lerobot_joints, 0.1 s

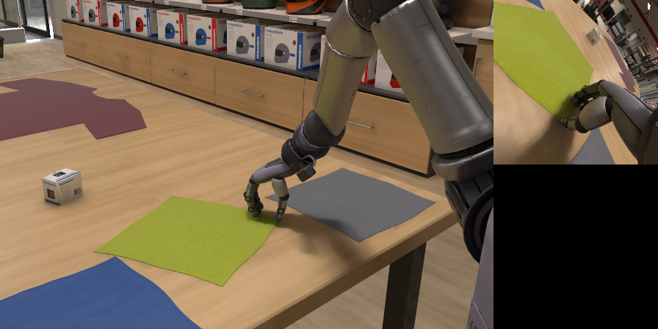R joints 152 10 -54 125 101 -33 -119, 357 -435 15, 0 0 -100, 94 -35 0, 30, tips 13 18 104, 18 60 105, 3 61 105, -10 61 102. Torso joints 617. Camera 338 458 473, 6 -92 -38, -100 -6 0
{"j1.pos": 151.7, "j2.pos": 10.4, "j3.pos": -54.2, "j4.pos": 124.6, "j5.pos": 100.8, "j6.pos": -33.4, "j7.pos": -119.2, "grip.pos": 37, "thumb_x.pos": 12.5, "thumb_y.pos": 18.0, "thumb_z.pos": 104.3, "index_x.pos": 17.6, "index_y.pos": 60.1, "index_z.pos": 105.4, "middle_x.pos": 3.4, "middle_y.pos": 60.5, "middle_z.pos": 105.1, "ring_x.pos": -10.5, "ring_y.pos": 61.4, "ring_z.pos": 102.3, "t1.pos": 616.6}

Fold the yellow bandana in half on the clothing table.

{"j1.pos": 150.8, "j2.pos": 11.3, "j3.pos": -53.6, "j4.pos": 124.5, "j5.pos": 102.8, "j6.pos": -33.4, "j7.pos": -121.2, "grip.pos": 37, "thumb_x.pos": 12.7, "thumb_y.pos": 18.0, "thumb_z.pos": 104.3, "index_x.pos": 17.6, "index_y.pos": 60.5, "index_z.pos": 104.7, "middle_x.pos": 3.4, "middle_y.pos": 60.0, "middle_z.pos": 105.2, "ring_x.pos": -10.5, "ring_y.pos": 61.2, "ring_z.pos": 102.3, "t1.pos": 616.6}
